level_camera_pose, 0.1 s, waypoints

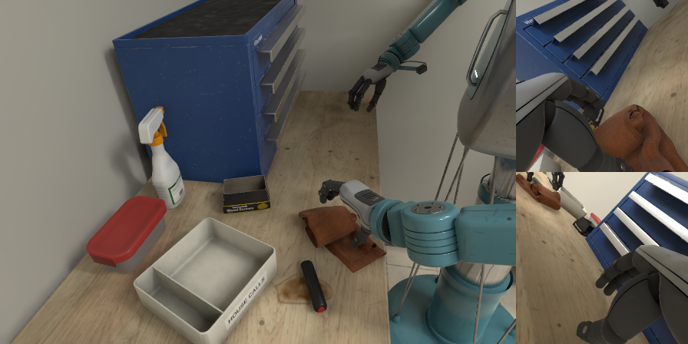R 275 451 942, -33 92 -21, -78 -39 -49, 51, tips 15 14 124, 21 79 125, 4 79 125. L 120 458 477, -25 89 39, 37 46 -80, 85, tips 15 3 124, 21 -98 126, 4 -97 126. Base. Camera 512, -5 57 82, 100 9 0
R569613486467592479422461451051t500500500i500500500m500500500 L530614369475589539537546420085t500500500i500500500m500500500 B500500500

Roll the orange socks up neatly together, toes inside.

Rt500499500i500500501 L528614373485597521535525410096t500506500i500496500m500494500
